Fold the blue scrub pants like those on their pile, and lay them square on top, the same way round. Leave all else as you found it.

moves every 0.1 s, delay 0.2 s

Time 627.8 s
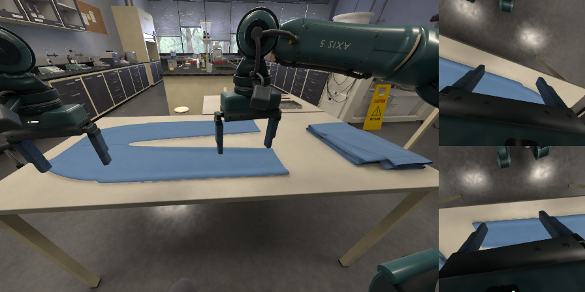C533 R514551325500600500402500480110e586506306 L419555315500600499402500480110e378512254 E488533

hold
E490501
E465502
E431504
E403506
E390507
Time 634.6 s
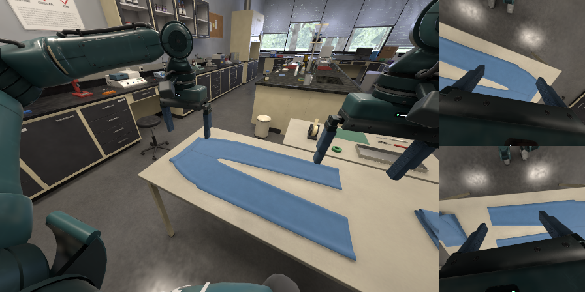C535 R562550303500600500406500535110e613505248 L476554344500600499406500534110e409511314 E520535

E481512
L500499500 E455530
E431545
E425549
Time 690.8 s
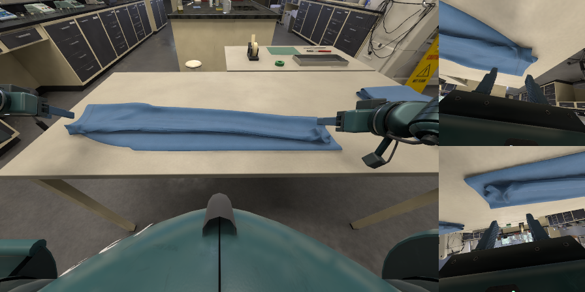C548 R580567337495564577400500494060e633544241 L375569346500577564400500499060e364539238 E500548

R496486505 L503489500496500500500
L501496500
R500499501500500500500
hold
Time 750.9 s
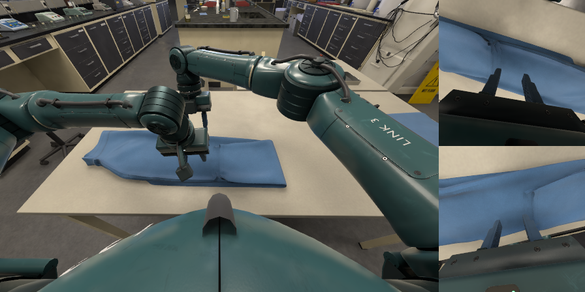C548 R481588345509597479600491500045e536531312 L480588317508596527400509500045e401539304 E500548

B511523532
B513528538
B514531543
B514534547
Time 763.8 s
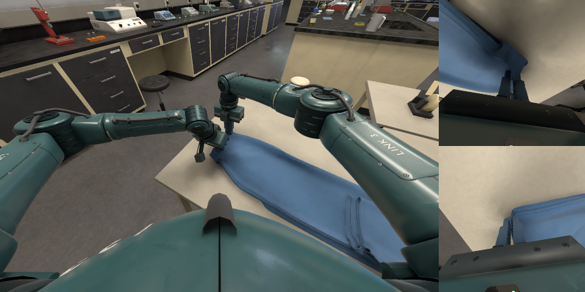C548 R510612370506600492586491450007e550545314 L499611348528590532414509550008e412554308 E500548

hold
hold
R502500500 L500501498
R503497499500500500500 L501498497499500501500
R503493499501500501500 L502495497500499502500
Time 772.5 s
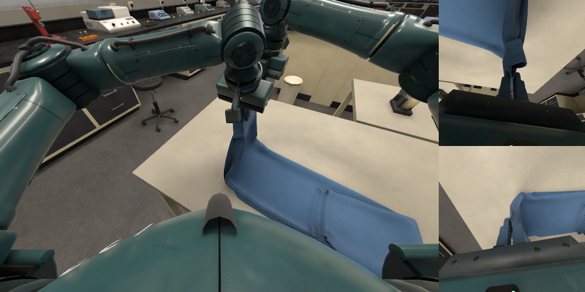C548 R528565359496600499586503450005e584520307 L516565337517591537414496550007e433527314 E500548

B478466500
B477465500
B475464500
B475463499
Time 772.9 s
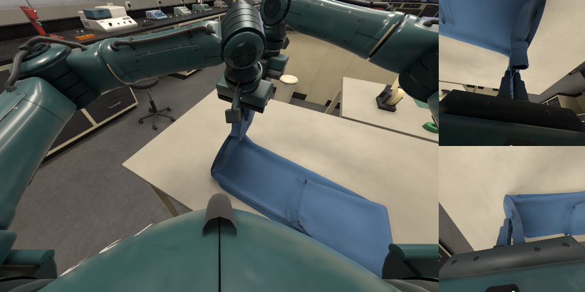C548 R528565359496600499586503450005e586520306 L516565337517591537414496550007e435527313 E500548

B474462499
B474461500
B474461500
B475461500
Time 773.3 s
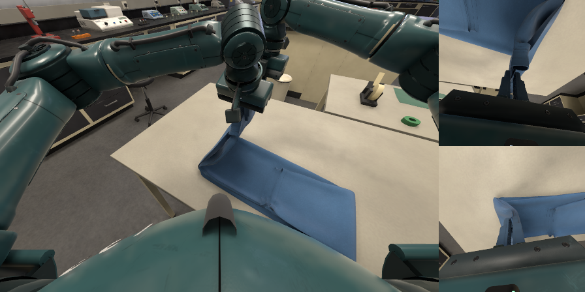C548 R528565359496600499586503450005e584520307 L516565337517591537414496550008e433527314 E500548

B475462500
B475463500
B475464500
B476465500
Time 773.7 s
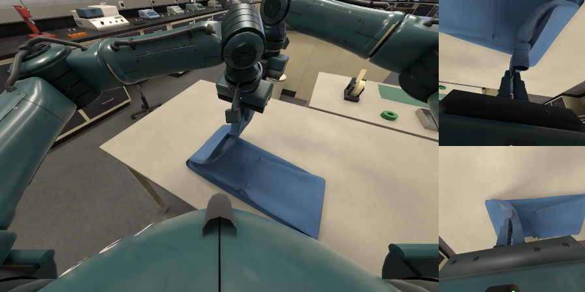C548 R528565359496600499586504450005e584520307 L516565337517591537414496550008e433527314 E500548

B478466500
B479468500
B481471500
B482474500
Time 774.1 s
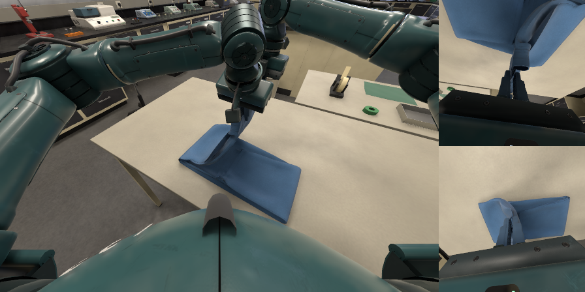C548 R528565359496600499586504450005e584520307 L516565337517591537414496550008e433527314 E500548

B484476500
B485478500
B487481500
B490485500
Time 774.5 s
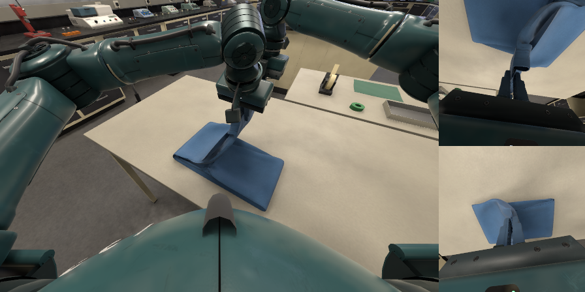C548 R528565359496600499586504450005e584520307 L516565337517591537414496550008e433527314 E500548

B492488500
B494491500
B496494500
hold
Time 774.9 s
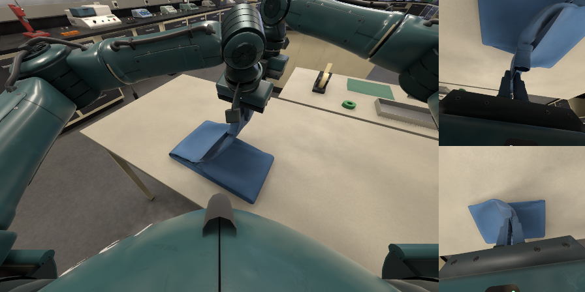C548 R528565359496600499586504450005e584520307 L516565337517591537413496550008e433527314 E500548

hold
hold
hold
hold
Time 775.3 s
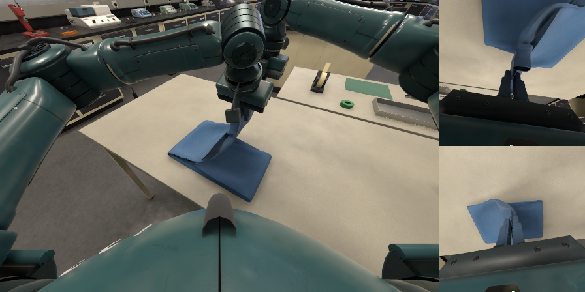C548 R528565359496600499586504450005e584520307 L516565337517591537414496550008e433527314 E500548

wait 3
R502503498501500501500 L502503499501500501500
R504506497501500502500 L504506498501500502500
R507507496501500503500 L505508496502500503500
R507508496501500503500 L505509496502500503500
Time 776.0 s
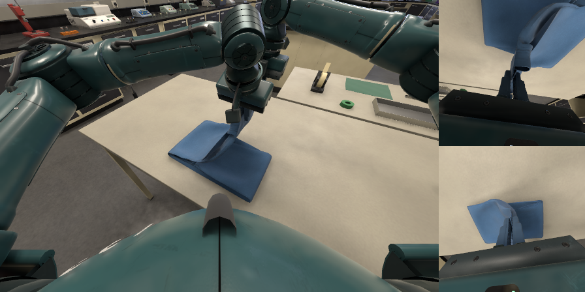C548 R528565359495600500586504450005e585521307 L516565337517591537413496550008e434527314 E500548

R507509495502500503500 L506510496502500503500
R508511495502500503500 L506510496502500504500
R509511495502500504500 L507511495502500504500
R509511495502500504500 L507512495503500504500
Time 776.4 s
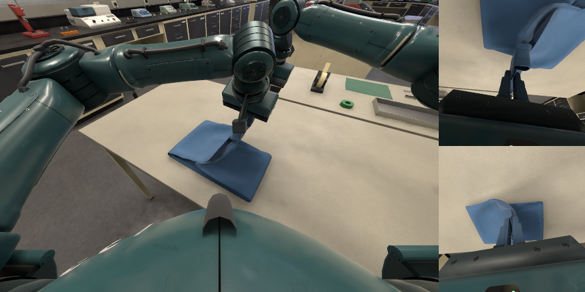C548 R531569357491600502586509450005e591523305 L519569335513591539414491550007e438528314 E500548

R509512494502500504500 L507513495503500505500
R509513494502500505500 L508513494503500505500
R510513494503500505500 L509513494503499504500
R511513494503499504500 L509514494503500504500
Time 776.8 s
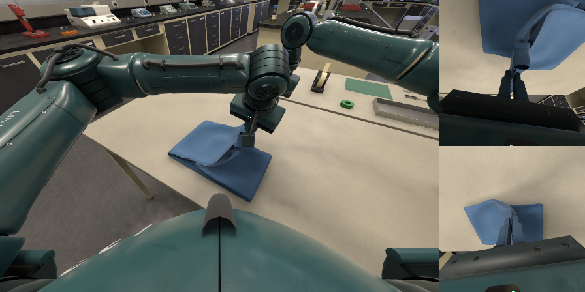C548 R535574354485599505585516450005e599527301 L522574333507590543415483550007e444529314 E500548

R510514493502499504500 L508514494502500505500
R510514493502500504500 L508514494502500505500
R511514494502500504500 L509514494502500504500
R511514494502500504500e515506486 L510514494502500503500
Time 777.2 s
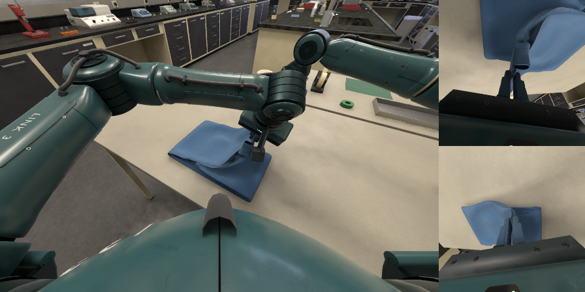C548 R539580351478597509584523452005e606532296 L526580331501589546416476548007e451530314 E500548

R510515493502500504500 L509514493502500503500
R510514493502500504500 L509513493503500504500
R510513494502500503500 L508513494502500504500
R509513494502500503500 L508513494502500503500
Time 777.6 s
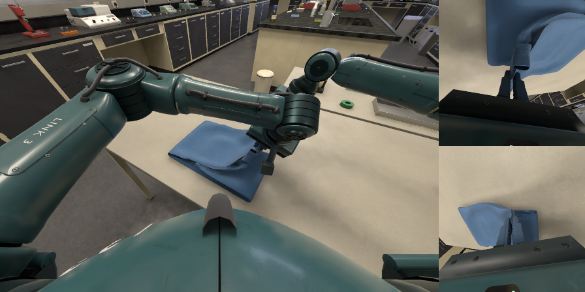C548 R543586348472595512583530453005e613536289 L530587328496587549417470548007e458533313 E500548

R509513495502500503500 L508513495502500503500
R509513495502500503500 L508512495502500503500
R508513495502500503500 L507512495501500503500e514502495
R507512496e506504491 L506512495501500502500
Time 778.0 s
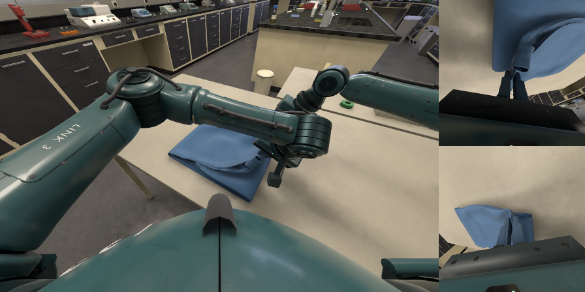C548 R547592346467593515581536454005e618539283 L533593325492585552419464547007e465535311 E500548

R507510496501501501500e505501492 L506510496
R505510496501500501500e505502492 L505509496501500501500
R505510496500500501500e503503495 L504510496
R505508498500500501500 L504507498500500501500
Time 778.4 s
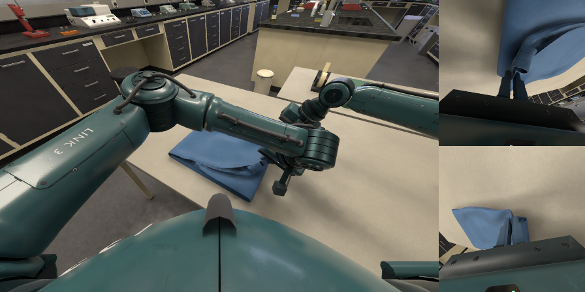C548 R550597344464592517580539454005e621541279 L536598324489584553420461546007e470536309 E500548

R503504499 L502504499
L501501499
hold
hold
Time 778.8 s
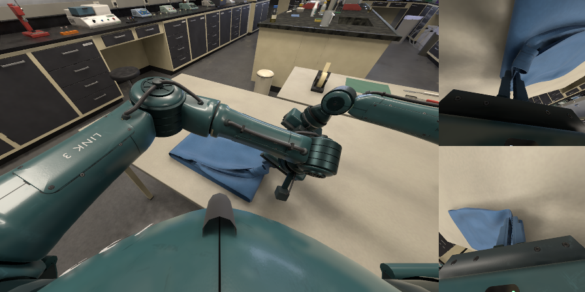C548 R552600342463591517579541454005e622542277 L538600323488584554421460546007e473538308 E500548

hold
L499499500500500500510
L498499501500500499511
L497499501499500498500
L498499501499500498510
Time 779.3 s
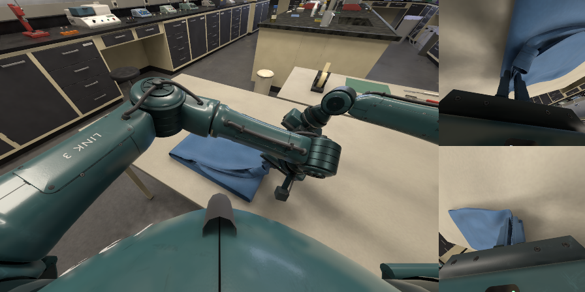C548 R552600342463591517579541454005e622542277 L537600323489584554421460546016e473538308 E500548

L498499501499500498500
L498499501499500498510
L498500500
L498500500499500499510
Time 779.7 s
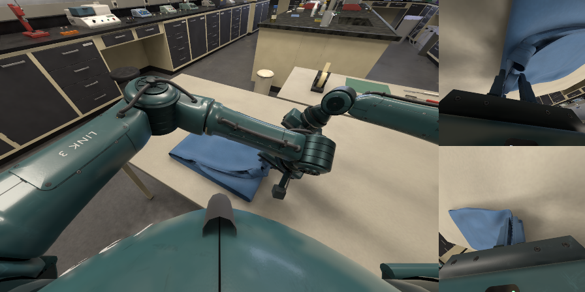C548 R552600343463591517579541454005e622542277 L536600323491585552419463546033e470538309 E500548

L498500501499500498500
L498500501499500498506
L499500500498500498500
L499500499
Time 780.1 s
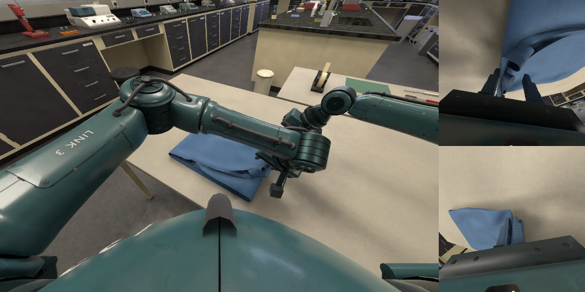C548 R552600343463591517579541454005e622542277 L536600323493586551419465547047e468538310 E500548

L498501498498500499500
L497502496498500499500
L497502495497501499500
L497501493
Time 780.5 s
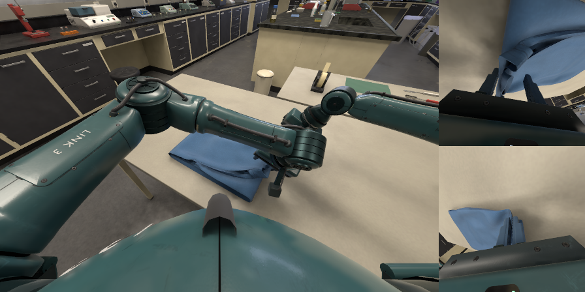C548 R552600343463591517579541454005e622542277 L535600323495587549418468548052e466538311 E500548

L496502491498500499500
L495502491497500499500
L494502490497500499500
L495503489498500499500
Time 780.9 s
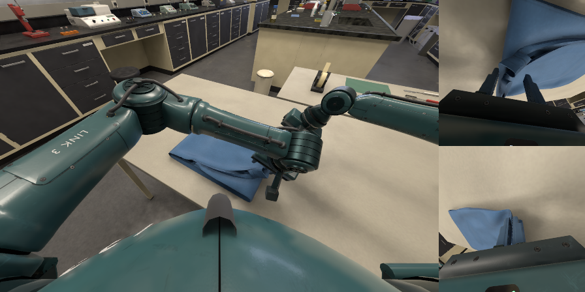C548 R552600343463591517579541454005e622542277 L534601320497589546418471549052e464539312 E500548

L495504488498500499500
L495503489497501500500
L497502493
L499501497
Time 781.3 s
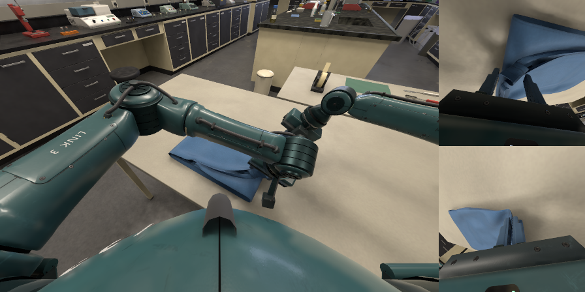C548 R552600343463591517579541454005e622542277 L531602314498591542418475551052e461541312 E500548

hold
hold
L501502501
L501504501499499500500
L501505501
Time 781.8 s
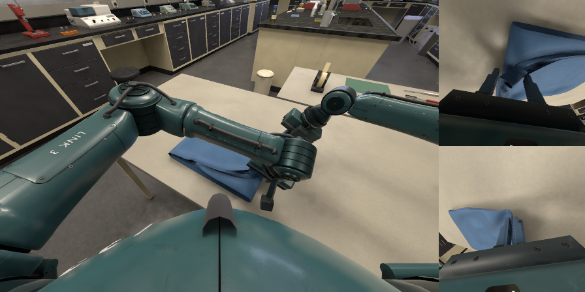C548 R552600343463591517579540454005e622542277 L530603313498591541418475552052e461541312 E500548

L502506501499500500500
L502507502498500500500
L501507502498499500500
L501507502498499500500
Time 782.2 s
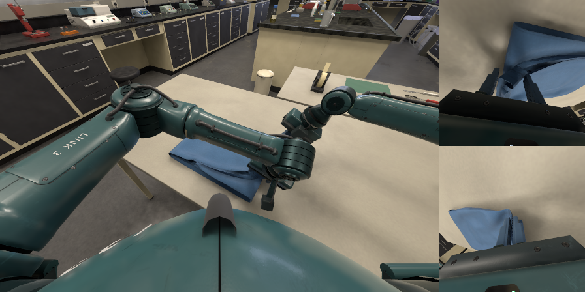C548 R552600343463591517579540454005e622542277 L531605314498592540418476551052e461542312 E500548

L502507501
L502506501499500500500
L501504501499500500500
L500502501
